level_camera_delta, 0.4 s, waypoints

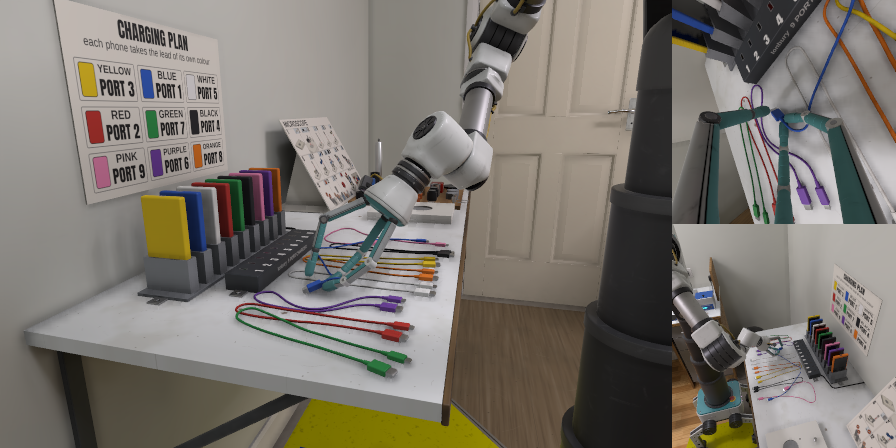R -20 268 666, -64 75 -17, 76 65 -1, 17, tips 0 -31 200, 6 4 199, -6 3 200. Base. Camera 286, 0 25 97, 100 2 0

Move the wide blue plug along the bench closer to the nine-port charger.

R500495501480465497499t500500499i500500499m501499501 B500500500
